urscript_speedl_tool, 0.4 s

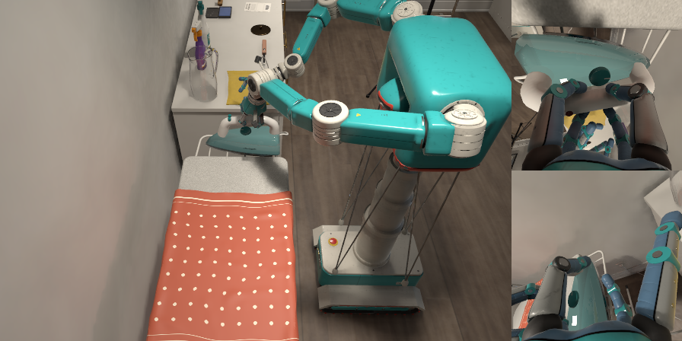R -51 947 1224, -88 40 -26, 39 92 6, 27, tips 0 -20 123, 96 0 109, 0 20 123, -93 0 112. L -27 949 1083, -19 94 27, -71 6 -71, 36, tips 0 26 123, 27 0 123, 0 -23 123, -23 0 123. Camera 1944, -1 75 66, 100 1 0

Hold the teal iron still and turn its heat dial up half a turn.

speedl(in_tool([-0.015, 0.061, 0.119, 0.00, 0.00, 0.00]), a=5) # right
rq_move(201) # right
set_thumb([0.000, 0.000, 0.000]) # right
set_index([0.000, 0.000, 0.000]) # right
set_middle([0.000, 0.000, 0.000]) # right
set_ring([0.000, 0.000, 0.000]) # right
speedl(in_tool([-0.001, 0.000, -0.001, 0.00, 0.00, 0.00]), a=5) # left
rq_move(212) # left
set_thumb([0.000, 0.000, 0.000]) # left
set_index([0.000, 0.000, 0.000]) # left
set_middle([0.000, 0.000, 0.000]) # left
set_ring([0.000, 0.000, 0.000]) # left
